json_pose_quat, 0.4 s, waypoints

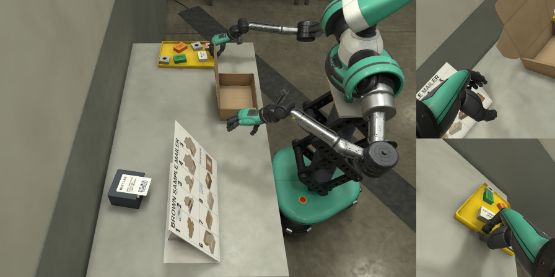R 585 -390 18, 19 0 -98, 98 1 19, 0, tips 16 40 124, 21 52 126, 9 52 125, -13 52 122, -28 49 110. L 489 262 175, 18 -7 -98, -92 34 -19, 69, tips 14 -5 124, 21 -89 125, 4 -89 125, -12 -90 122, -28 -91 108. Base. Camera 618 1160 1208, 0 -63 -77, -100 0 0
{"right": {"position": [0.585, -0.390, 0.018], "rotation": [0.066, 0.702, 0.706, 0.065], "gripper": 0.000, "thumb": [0.016, 0.040, 0.124], "index": [0.021, 0.052, 0.126], "middle": [0.009, 0.052, 0.125], "ring": [-0.013, 0.052, 0.122], "little": [-0.028, 0.049, 0.110]}, "left": {"position": [0.489, 0.262, 0.175], "rotation": [0.055, -0.567, 0.818, -0.079], "gripper": 0.069, "thumb": [0.014, -0.005, 0.124], "index": [0.021, -0.089, 0.125], "middle": [0.004, -0.089, 0.125], "ring": [-0.012, -0.090, 0.122], "little": [-0.028, -0.091, 0.108]}, "base": [0.000, 0.000, 0.000]}

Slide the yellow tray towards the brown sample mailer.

{"right": {"position": [0.498, -0.391, 0.018], "rotation": [0.063, 0.703, 0.705, 0.064], "thumb": [0.021, 0.081, 0.099], "index": [0.018, 0.026, 0.112], "middle": [0.005, 0.038, 0.117], "ring": [-0.012, 0.045, 0.119], "little": [-0.026, 0.047, 0.109]}, "left": {"gripper": 0.070, "thumb": [0.015, -0.005, 0.124], "middle": [0.004, -0.090, 0.125], "little": [-0.028, -0.091, 0.109]}}
